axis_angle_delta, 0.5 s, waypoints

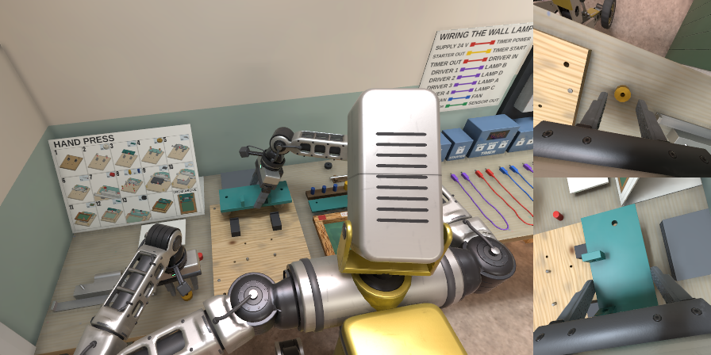R 476 167 100, 0 40 -92, 100 -1 0, 89. L 224 393 50, 0 0 -100, -12 99 0, 47. Base. Camera -216 229 814, 72 -10 -68, -17 -99 -3

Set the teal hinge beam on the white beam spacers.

right position: 0.3 1.0 -0.4; rotation: 0.42 -0.23 0.88 0.4; gripper: 7.8
left position: 0.0 0.0 0.0
base: 0.0 0.0 0.0
